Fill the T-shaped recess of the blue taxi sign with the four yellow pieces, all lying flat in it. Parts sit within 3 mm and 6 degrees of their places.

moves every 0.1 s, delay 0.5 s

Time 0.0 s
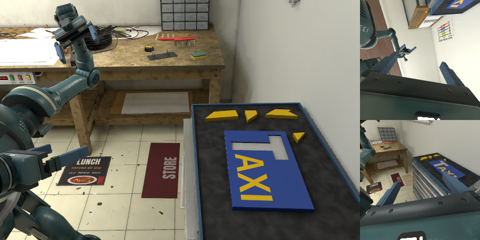C534 R439609384551529581585471457110e406664313 L423594483540529413587457525110e401649556

hold
R500498500 L500498500
R500492500e500492500 L500492500e500492500
R500485500e500485500 L500485500e501485499
R500478500e501478500 L500478500e497478501
R500477500e502477500 L500476500e493475503
R499480500e501480500 L500480500e495479502
R500482500e500482500 L500482500e498482501
R501482500e500482500 L500482500e500482500
R500483500e500483500 L500482500e501483499
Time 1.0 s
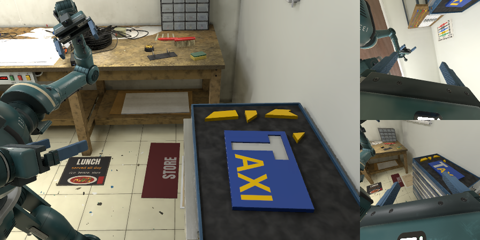C534 R439603384551529581585471457110e406657313 L423588483540529413587457525110e400643556

R500484500e499484500 L500484500e502485499
R500481500e499481500 L500482500e501482499
R500478500e500478500 L500478500e500478500
R500479500e500479500 L500479500e501479500
R500485500e498484500 L500484500e507485497
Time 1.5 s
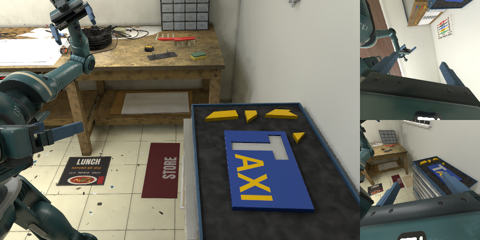C534 R439593384551529581585471457110e407647313 L423577483540529413587457525110e399632557

R500492500e497492500 L500492500e511494497
R500498500 Le505499498
hold
hold
L500499500
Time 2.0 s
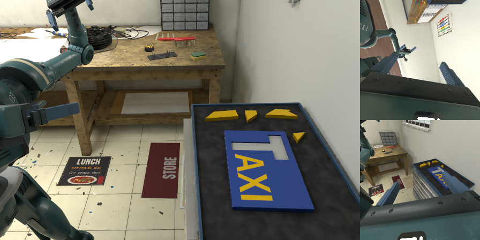C534 R439582384551529581585471457110e406637313 L423567483540529413587457525110e400622556

hold
B501502499
B504505496
B508510492
B512514487
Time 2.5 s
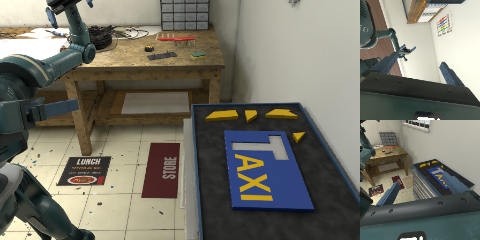C534 R439582384551529581585471457110e406636313 L423566483540529413587457525110e401621556

B516519484
B519523481
B522526478
B524529475
B526532473
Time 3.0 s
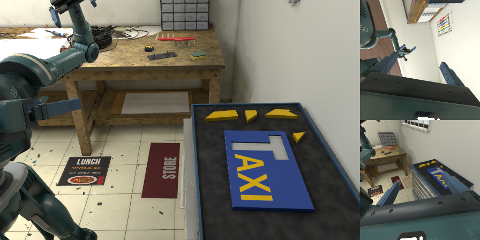C534 R441582385553529580584470455110e407636315 L427566485538529412587457523110e408621558

B528534471
B530535470
B531536469
B531536468
B530536468
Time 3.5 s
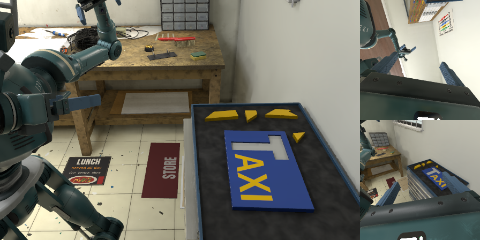C534 R452582390559529575580471448110e411636323 L446566490530529409589457515110e433621565

B530535469
B529534471
B527532473
B524529475
B522526477
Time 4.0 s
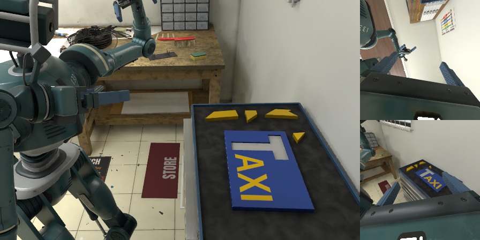C534 R466582395568529567573471439110e418636334 L473566495519529406590457505110e468621571

B519524480
B516520484
B512515487
B509510491
B505506494
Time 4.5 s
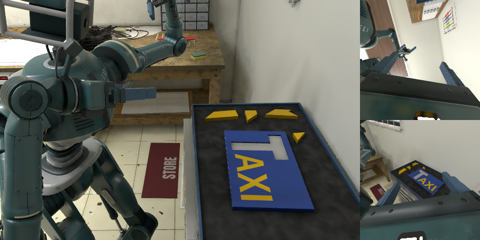C534 R478582398574529561567471432110e424636340 L494566497510529405590457496110e494621572

hold
hold
hold
hold
hold
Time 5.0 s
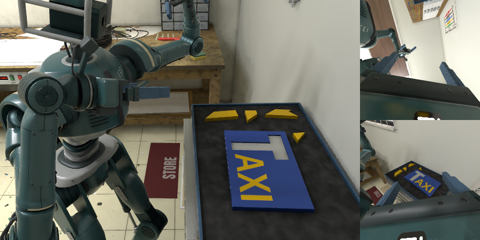C534 R485582399577529557564471429110e428636345 L506566497505529404590457492110e513621572

hold
hold
L507506499502500500460
L515514497504500499460
L523521495506500498460
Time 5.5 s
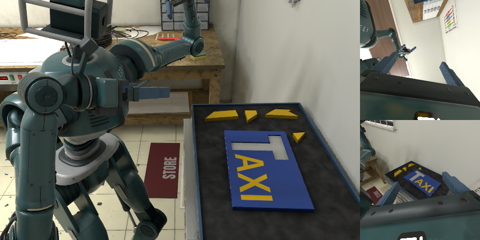C534 R485582399577529557564471429110e428636345 L506566497505529404590457492110e513621572

L529527493509499498460
L534532492514499497464
L538536492518499496500e498495503
L540536493522499495500e504488498
L540536494525499494500e513484488
L538534494527499494500e517484484
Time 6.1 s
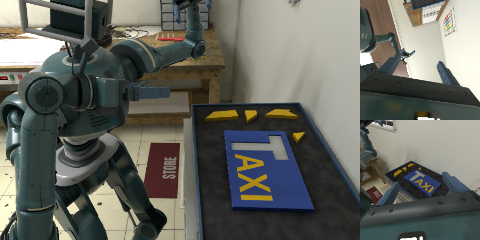C534 R485582399577529557564471429110e428636345 L512572496505534406589456489089e515624570

L538534494527498493500e517483482
Re500500500 L537533493527498493500e515484481
L537534493527499493500e513484481
L539535492524499493500e511486483
L539535492521500493500e508486486
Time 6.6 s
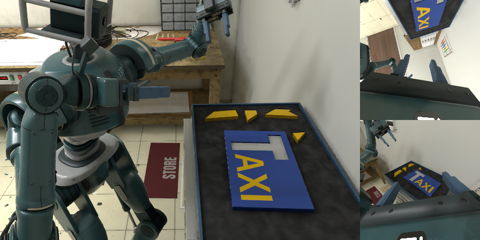C534 R485582399577529557564471429110e428636345 L534593491511568427585456472053e519620566

L539535494517501494500e507493488
L540534495514501495500e508501487
L541535494511501496500e510506483
L541536491510502497500e511507480
L540536491510502499500e512506476
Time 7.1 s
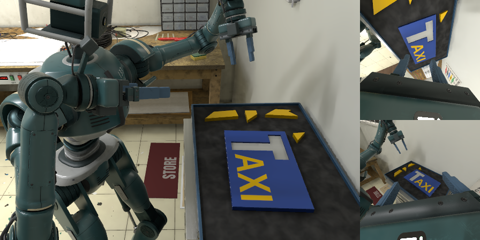C534 R485582398577529557564471429110e428636345 L553610488520591463582463455053e525613558

L539536491511502500500e511505474
L537537491513501500500
L536538491515501500500
L533538492515501500500
L529538494514500500500
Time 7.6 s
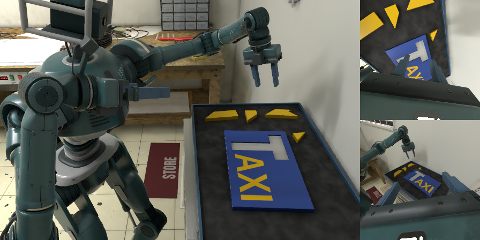C534 R485582399577529557564471429110e428636345 L577631484526596489577472443053e531614546

L523536494512500499500
L518531494510500499500
L512525496507500499500
L506519498505500499500
L502511499
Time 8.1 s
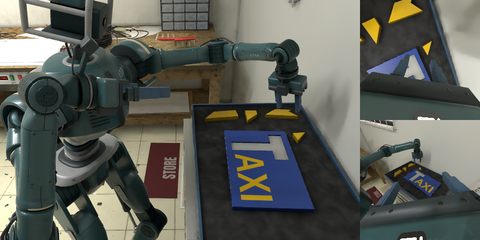C534 R485582399577529557564471429110e428636345 L594649481525596511576488437053e536616531

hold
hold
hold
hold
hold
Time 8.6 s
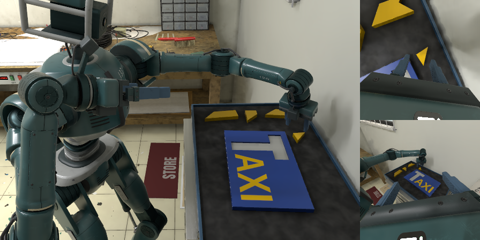C534 R485582399577529557564471429110e428636345 L602665479525593527576499435053e538620518

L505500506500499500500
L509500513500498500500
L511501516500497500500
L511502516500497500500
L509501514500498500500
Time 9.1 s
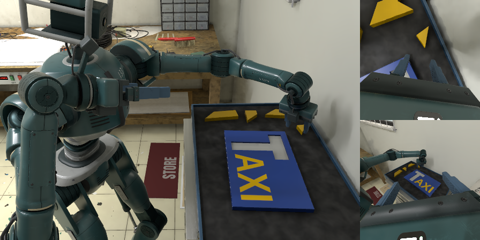C534 R485582399577529557564471429110e428636345 L602666479525593527576498435053e538620518

L506500511
L503500506500499500500
hold
L501500500
hold
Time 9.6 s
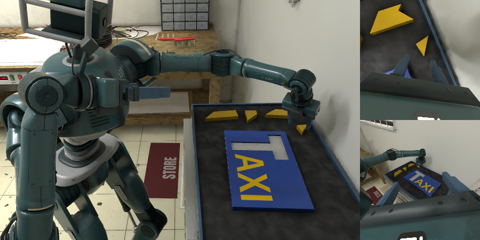C534 R485582399577529557564471429110e428636345 L607666486524593529579499439053e538620518

L500500500
hold
hold
L502503503
L505507507
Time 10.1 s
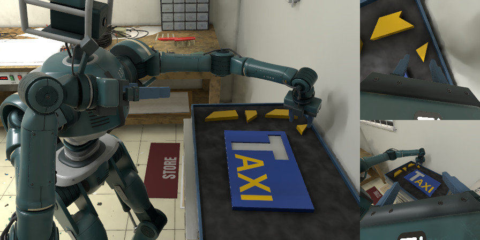C534 R485582399577529557564471429110e428636345 L608666488523593529580499440053e538620519

L507510509
L507512509
L505512507
L503512506
L502511505
L502509504
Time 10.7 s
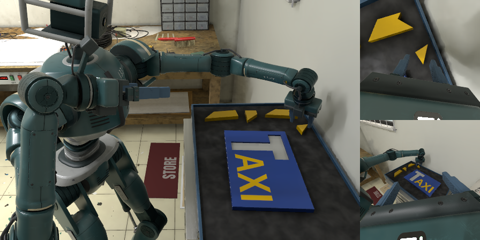C534 R485582399577529557564471429110e428636345 L610669491523593529580499440053e538621519

L501505502
hold
hold
hold
L500500500500499500471
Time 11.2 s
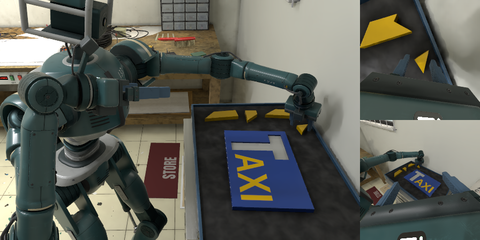C534 R485582399577529557564471429110e428636345 L612675494523593529580499440053e538623519

hold
hold
hold
hold
hold
hold
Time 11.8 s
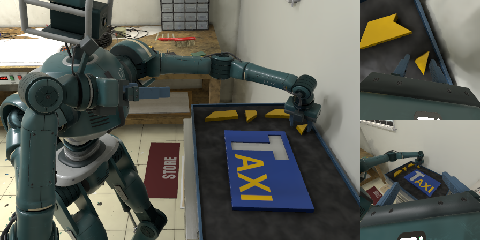C534 R485582399577529557564471429110e428636345 L612675494523593529580499440047e538623519

L500500500500500500490
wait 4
L500491499
L499482499500501500500
L492475496500502499500
L483474492500504498500
L471481484500506498500
L460492479501507497500
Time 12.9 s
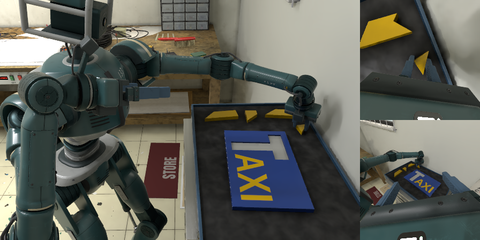C534 R485582399577529557564471429110e428636345 L612675494523593529580499440030e538623519

L457499478501507497500
L459502479500507498500
L465505482500506498500
L471506486500505499500
L479509490500503499500
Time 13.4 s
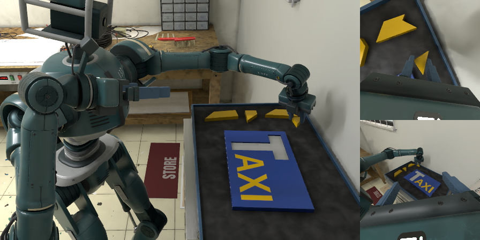C534 R485582399577529557564471429110e428636345 L603664488529592527575496434030e537619526

L487511494500502500500
L494508497
L498503499
hold
hold
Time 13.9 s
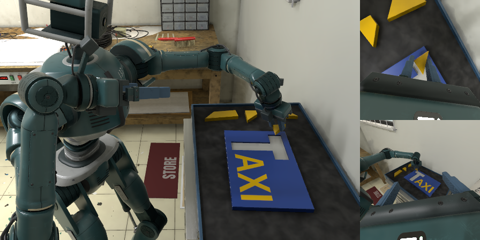C534 R485582399577529557564471429110e428636345 L583666479537590524567493426030e535622534

hold
L500503499
L500506498500501499500
L500506498
L500505500
L500504500
L500504500
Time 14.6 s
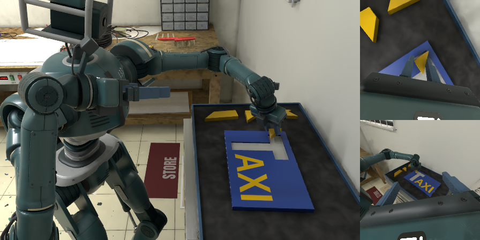C534 R485582399577529557564471429110e428636345 L581668478536590524566493425030e535623534

L499503501500500501500
L499502501500500502500
L499501500500500505500
L499501500500500506500
L499502500500500505500
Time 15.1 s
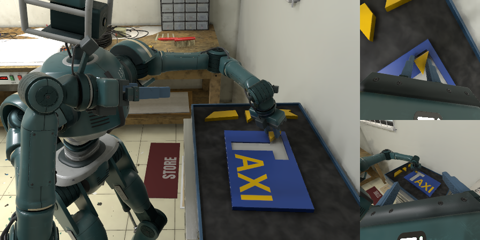C534 R485582399577529557564471429110e428636345 L581671477537590523565492425030e535624534

L500503501500500503500
L500503501
L499502500501500501500
L499502500
hold
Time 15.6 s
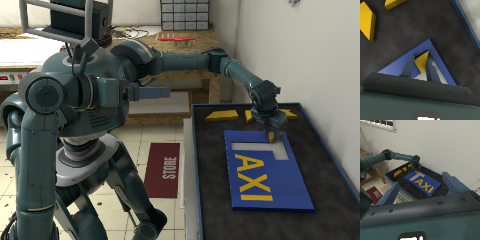C534 R485582399577529557564471429110e428636345 L581672478531592523566496425030e536624533

hold
L499502500500501500536
hold
hold
hold
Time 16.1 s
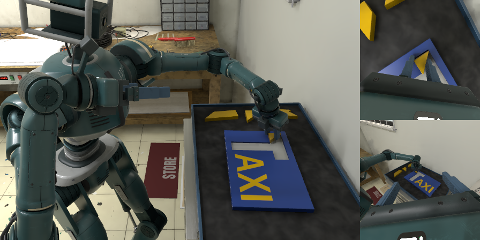C534 R485582399577529557564471429110e428636345 L581672478529593524566499425030e536624532

hold
hold
L500497502499498500500
L501489503498497499500
L503481505495492497500
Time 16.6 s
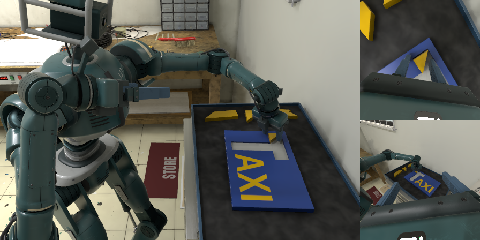C534 R485582398577529557564471429110e428636345 L581672477530593524565498424052e536624532

L504480508489486495500
L507484514484480494500
L509491519480476494500
L510496521478473494500
L510499520478471495500
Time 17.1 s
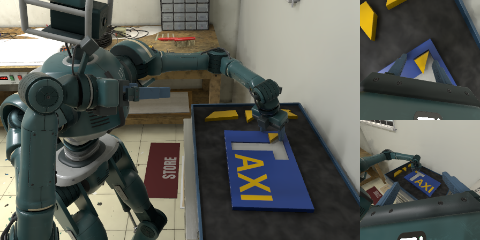C534 R485582399577529557564471429110e428636345 L581669478530593523568496427066e535623534

L510500519480470497500
L511500519482469498500
L511499519483468499500
L511499519486467500500
L511499520488466500500
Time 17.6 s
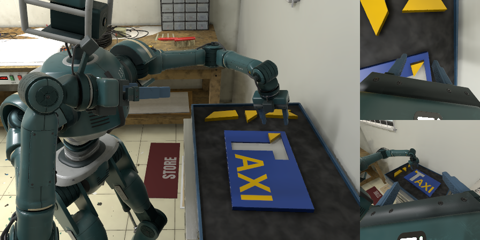C534 R485582399577529557564471429110e428636345 L585664487534594505590469468066e529624550

L511501520490465501500
L511501521490465501500
L511501521490465501500
L511501521489466500500
L511502521488468500500
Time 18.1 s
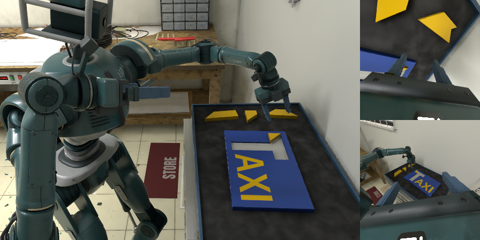C534 R485582399577529557564471429110e428636345 L591663497536593497588467534066e525625557

L510504521488471500500
L509506520489476500500
L508508515490481499500
L505510511492486499500
L503508507496492500500
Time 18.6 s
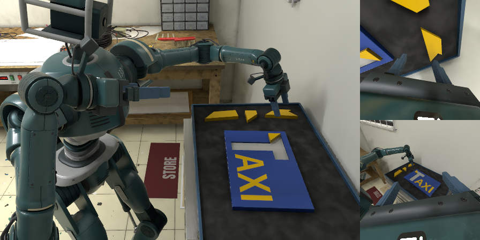C534 R485582399577529557564471429110e428636345 L597664508536593501548481586066e523625560

L501503503498497500500
L500500500499499500500
hold
hold
hold
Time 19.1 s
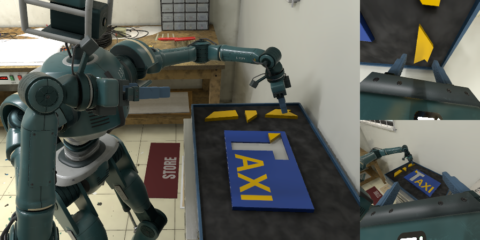C534 R485582399577529557564471429110e428636345 L601667516536593498514497599066e521626563

L503505500
L505510500
L506512500
L506511500
L504509501
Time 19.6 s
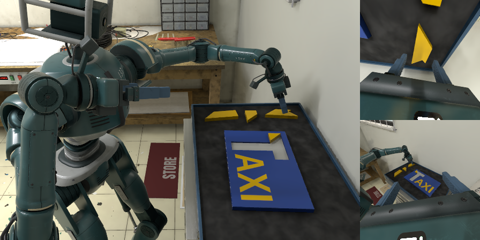C534 R485582399577529557564471429110e428636345 L602668517536593497511499599066e521626563

L503508501
hold
hold
hold
hold
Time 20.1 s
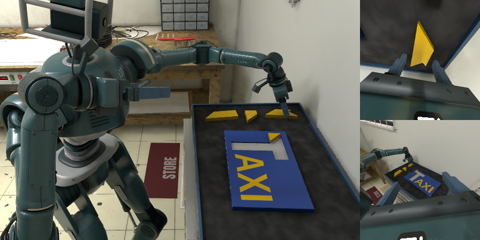C534 R485582399577529557564471429110e428636345 L604673517536593497511499599066e522628562

hold
L500500500500500500471
hold
hold
hold
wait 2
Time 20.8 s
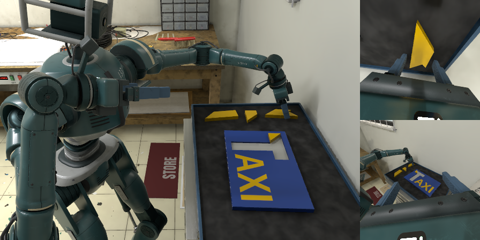C534 R485582399577529557564471429110e428636345 L605675517536593497511499599064e522628561

hold
L500500500500500500490
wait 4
L500491500500501500500
L499481499500503500500
L496474493500511500500
L493473485500520500500
L490480476499528499500
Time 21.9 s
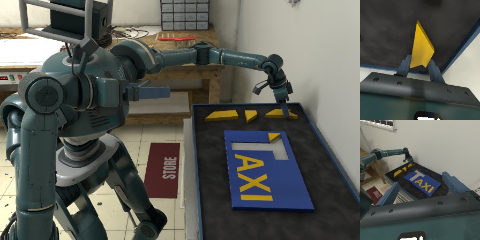C534 R485582399577529557564471429110e428636345 L605675517536593497511499599043e522628561

L486490469498533499500
L485497467499535500500
L486499468499536500500
L486500470498536500500e506501491
L486500472498536501500e508499488
